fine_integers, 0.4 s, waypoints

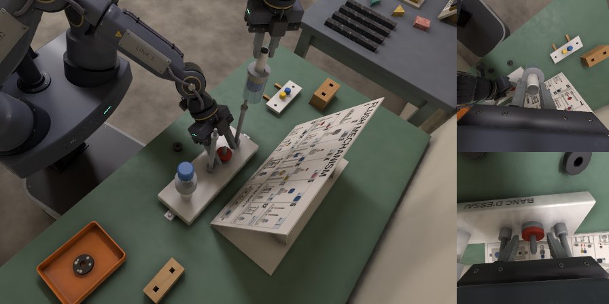R 567 95 58, 56 -9 -82, 15 99 0, 55. L 551 261 279, 0 0 -100, 74 67 0, 25. Base. Camera 714 -297 758, -17 49 -86, 86 50 11
56683,9476,5795,1932,25269,-635,5515,55099,26102,27929,-12777,-28657,24,2487,0,0,0

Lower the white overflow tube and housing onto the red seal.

54713,9569,7459,1927,25269,-640,5515,54947,25927,27984,-12776,-28653,5,1606,0,3,2
